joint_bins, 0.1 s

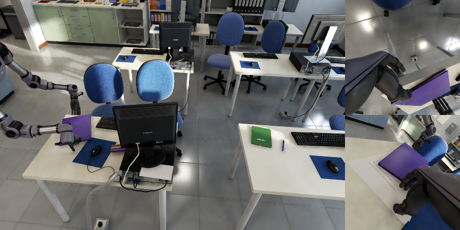R joints 14 8 74 45 -92 -96, 437 -234 755, 0 0 -100, -7 100 0, 47, tips 15 16 124, 23 78 125, 5 78 125, -14 78 122, -35 79 110. L joints 12 16 56 70 -82 70, 415 212 742, 6 -100 0, 0 0 100, 52, tips 15 -14 125, 24 -80 125, 5 -80 125, -14 -80 122, -35 -81 110. Torso joints 525. Base. Camera 884 -1456 1979, 19 75 -64, 97 -23 2

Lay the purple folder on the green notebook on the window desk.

127 127 129 127 128 129 126 128 128 128 128 128 128 128 128 128 128 128 128 128 128 128 128 128 128 128 128 128 138 128 128 128 128 128 128 128 128 128 128 128 128 128 128 128 128 128 128 128
